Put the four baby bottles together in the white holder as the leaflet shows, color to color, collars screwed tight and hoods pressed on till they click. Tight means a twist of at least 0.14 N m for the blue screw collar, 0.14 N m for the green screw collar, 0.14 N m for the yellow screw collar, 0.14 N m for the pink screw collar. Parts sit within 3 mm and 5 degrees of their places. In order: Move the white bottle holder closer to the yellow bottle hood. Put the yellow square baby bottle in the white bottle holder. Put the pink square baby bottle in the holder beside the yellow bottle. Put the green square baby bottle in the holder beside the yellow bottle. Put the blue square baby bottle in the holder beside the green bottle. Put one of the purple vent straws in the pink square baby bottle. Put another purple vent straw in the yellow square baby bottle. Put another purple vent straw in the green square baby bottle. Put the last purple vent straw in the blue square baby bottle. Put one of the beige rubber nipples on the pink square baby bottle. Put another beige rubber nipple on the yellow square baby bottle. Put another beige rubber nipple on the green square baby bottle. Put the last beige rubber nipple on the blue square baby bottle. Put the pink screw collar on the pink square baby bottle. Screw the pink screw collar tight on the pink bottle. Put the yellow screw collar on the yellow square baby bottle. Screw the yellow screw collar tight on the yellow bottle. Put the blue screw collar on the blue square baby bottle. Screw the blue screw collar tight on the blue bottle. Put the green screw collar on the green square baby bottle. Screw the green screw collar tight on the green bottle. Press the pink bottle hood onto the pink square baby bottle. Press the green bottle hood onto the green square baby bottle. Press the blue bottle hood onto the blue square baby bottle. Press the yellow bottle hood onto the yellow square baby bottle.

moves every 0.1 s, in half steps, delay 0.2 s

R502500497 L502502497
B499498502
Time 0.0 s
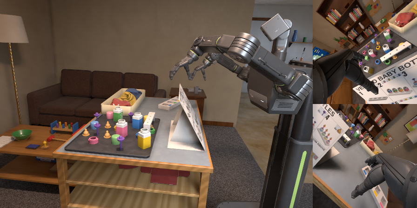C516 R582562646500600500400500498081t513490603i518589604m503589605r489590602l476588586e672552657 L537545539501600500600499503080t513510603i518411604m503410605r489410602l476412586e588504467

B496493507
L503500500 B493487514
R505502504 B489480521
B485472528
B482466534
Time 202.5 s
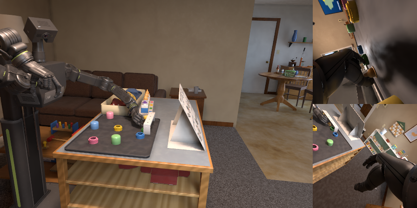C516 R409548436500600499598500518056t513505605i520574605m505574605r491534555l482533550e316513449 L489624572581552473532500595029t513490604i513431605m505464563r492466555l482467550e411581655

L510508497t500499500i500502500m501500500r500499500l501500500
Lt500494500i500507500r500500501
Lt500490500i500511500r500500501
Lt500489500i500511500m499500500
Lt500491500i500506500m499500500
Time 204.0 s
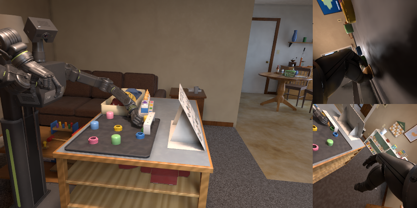C516 R409548436500600499598500518056t513505605i520574605m505574605r491534555l482533550e316513449 L487626570582551473531500595012t513479605i513445606m505464558r492466552l482467547e411581655

L452502491
L461502495
L470504500
L482506501
L489504501
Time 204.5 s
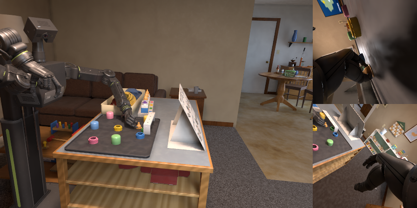C516 R409548436500600499598500518056t513505605i520574605m505574605r491534555l482533550e316513449 L477626567582551473532500595012t512479605i513445606m505463556r492466550l482466545e416563655

hold
hold
hold
hold
hold
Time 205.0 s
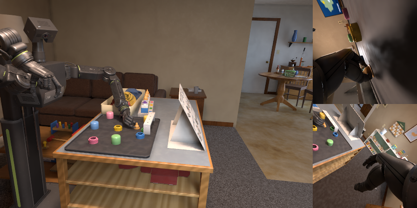C516 R409548436500600499598500518056t513505605i520574605m505574605r491534555l482533550e316513449 L475626567582551473531500595012t512479605i513445606m505463556r492466550l482466545e417562654

hold
L500502500t502493498r500499499
hold
hold
hold
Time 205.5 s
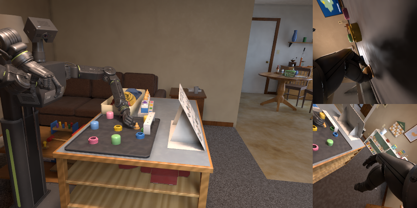C516 R409548436500600499598500518056t513505605i520574605m505574605r491534555l482533550e316513449 L475626567581551473532500595012t513479605i513445606m505463556r492465550l482466545e417562654

Lt500495499i500505498
Lt500498500i500502500
L497500500t500501500i500499500
Lt500501500i500499500
Lt500502500i500498500
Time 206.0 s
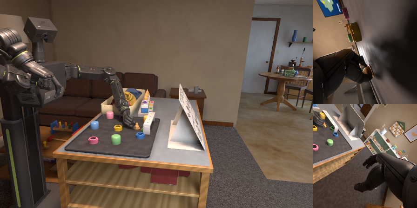C516 R409548436500600499598500518056t513505605i520574605m505574605r491534555l482533550e316513449 L476626567581551473532500595013t513479605i513444606m505463556r492465549l482466545e417562654

Lt500502500i500497500
Lt500505500i500493500m500500501r500500501l500500501
Lt500506500i500492500m500501503r500502502l500501502
Lt500504500m500500504r500501504l500501503
Li500498500m500500505r500501504l500501503
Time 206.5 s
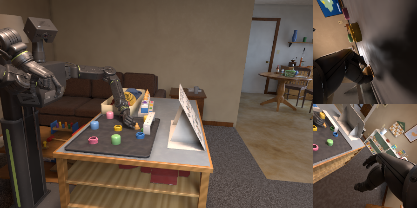C516 R409548436500600499598500518056t513505605i520574605m505574605r491534555l482533550e316513449 L475626567581551473532500595020t513484605i513439606m505463556r492465550l482466546e417561654

Lr500500503l501501502
Ll500500501
Lr500500501l500500501
Li500500499l500500501
L500500503500500503500
L502492501501498511500
L502482501506496522500
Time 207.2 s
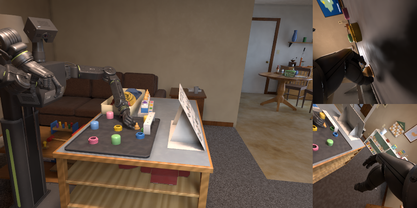C516 R409548436500600499598500518056t513505605i520574605m505574605r491534555l482533550e316513449 L475626567581552473532500595025t513486605i513435605m505463562r492466555l482467550e417561654

L503474500509494535500
L504472498511494541500
L506470499512492547500
L506470499512492547500
L506470499511492549500
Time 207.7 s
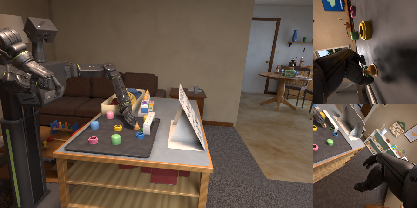C516 R409548436500600499598500518056t513505605i520574605m505574605r491534555l482533550e316513449 L476623566570568478528501596025t513487605i513435605m505463562r492466555l482467550e419554651

L507472498512492550500e513470467
L507472498512492550500e513480467
L508472499513492548500e515486461
L508472499512492547500
L508472499512492547500
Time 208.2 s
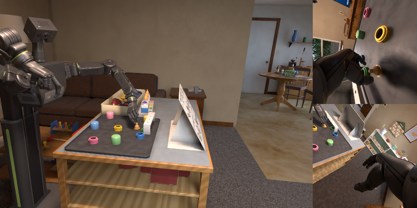C516 R409548436500600499598500518056t513505605i520574605m505574605r491534555l482533550e316513449 L477617566543589488522502597025t513487605i513435605m505463562r492466555l482467550e421548646

L510472497511492549500e518512451
L508476499512492547500e518510443
L506484499509494540500e515512448
L503490500507494530500e513514457
L502496501505496519500e506512472
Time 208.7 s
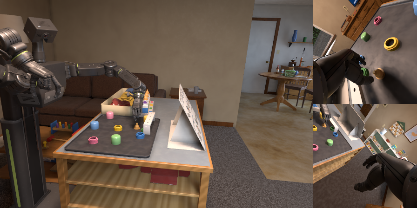C516 R409548436500600499598500518056t513505605i520574605m505574605r491534555l482533550e316513449 L478612566511599498516500599025t513487605i513435605m505463562r492466555l482467550e425549637

hold
hold
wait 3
Lt500502500i500497501m500501504
Lt500509501i502488502m499497519
Lt500518500i504484501m499477537
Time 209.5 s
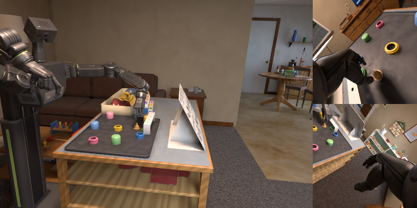C516 R409548436500600499598500518056t513505605i520574605m505574605r491534555l482533550e316513449 L478611566499600501514499599025t513487605i513435605m505463562r492466555l482467550e426551631

Lt500520499i505481498m500456537
Lt500515498m501453522
Li503493498m501469505
Lm501486499
hold
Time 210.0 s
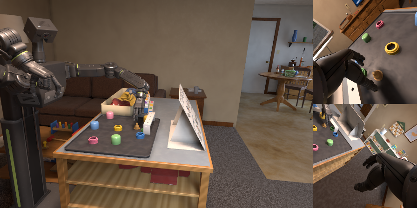C516 R409548436500600499598500518056t513505605i520574605m505574605r491534555l482533550e316513449 L478611566499600501514499599076t513508604i518413605m505424606r492466555l482467550e426551631

L499502502t500494501i501503501m500503500
L499516502t500488501i501508501m500510500
L497532500t500485501i500512501m500512500
L496546502500502500500t500488500m500512500
L498552503t500489500i500505498m500512500
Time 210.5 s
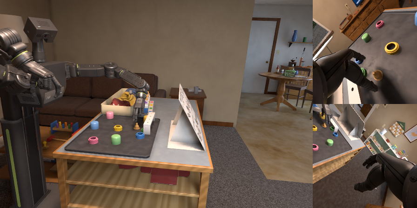C516 R409548436500600499598500518056t513505605i520574605m505574605r491534555l482533550e316513449 L478612566499600501514499599075t513504604i520416606m505416605r492466555l482467550e426551631

L499552502t500494500i500506499m500505500
L499552502t500496500i500509500m500505500
L499542502i500505500m500504500
L498532503t500496500i500506500m500506500
L498520503t500491500i500509500m500510500
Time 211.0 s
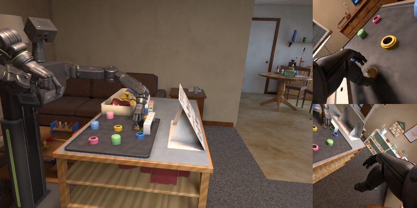C516 R409548436500600499598500518056t513505605i520574605m505574605r491534555l482533550e316513449 L478622566499600501515499599047t513489605i520430606m505430605r492466555l482467550e427557629

L498512503t500489500i500512500m500512500
Lt500489500i500513500m500512500
Lt500490500i500506500m500505500
L497502500t500499499i500502499m500501499
Lt501493497i500504498m500503498l500500499
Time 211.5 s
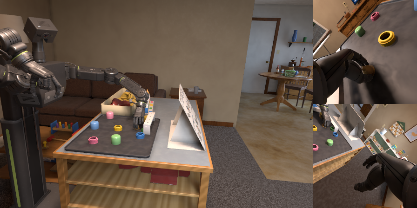C516 R409548436500600499598500518056t513505605i520574605m505574605r491534555l482533550e316513449 L478626566499600501515499599023t513479605i520444606m505444606r492466555l482467550e426560629

Lt501487496i499507498m500506497r500500498l501500498
Lt502484495i499507498m500507497
Lt501485496i499507498r500500497l501500498
Li499508498m499507498l500500498
L499492504r500500498l500500498
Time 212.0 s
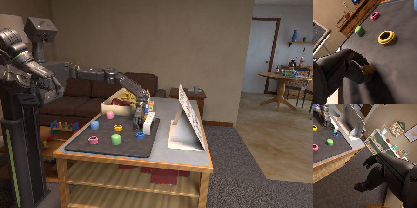C516 R409548436500600499598500518056t513505605i520574605m505574605r491534555l482533550e316513449 L478626566499600501515499599021t513478604i520445605m506445605r492466554l483467548e426560628

L498476506r500500498l500500498
L501454518498496499500
L504432541498492499500t502485496r500500498l500499498
L509422567500486500500e486448557
L512420593500478500500e479446573
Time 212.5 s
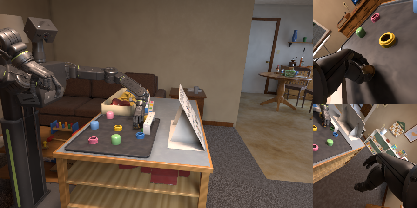C516 R409548436500600500598500518056t513505605i520574605m505574605r491534555l482533550e316513449 L478621567500600501514499599021t513478604i520445605m505445605r492466550l482467545e426557632

L515428608499472502500r499499498l500499499e470448578
L515434618499470502500
L516440621499470502500
L516440623500470500500
L516444623500470500500e462472562
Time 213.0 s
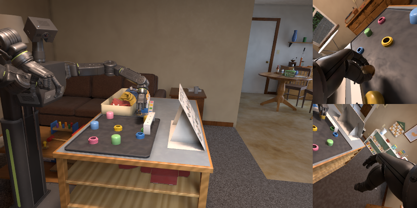C516 R409548436500600500598500518056t513505605i520574605m505574605r491534555l482533550e316513449 L481607585500600500499500600021t513478604i520445605m505445605r492466548l482465543e421548645

L515444625502470501500r500499499e464472553
L514448622502470501500e463476548
L514454619500468500500e467480543
L514472607500472500500
L510498589500478500500
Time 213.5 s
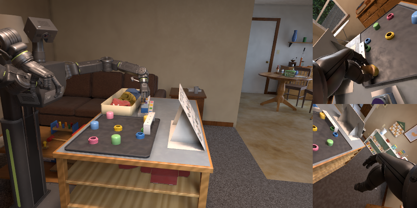C516 R409548436500600499598500518056t513505605i520574605m505574605r491534555l482533550e316513449 L485594612499600500475500597021t513478604i520445605m505445605r491465547l482465543e412542661

L507516563
L503526535
L501522516
L499516504502498501500
hold
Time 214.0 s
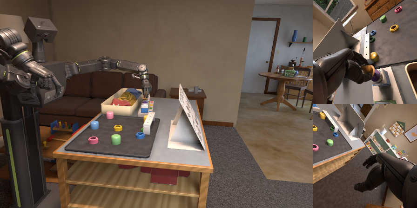C516 R409548436500600499598500518056t513505605i520574605m505574605r491534555l482533550e316513449 L487593627499600500464500593021t513478604i520445605m505445605r491465547l482465543e409544664

L498504499
hold
hold
hold
L499510502
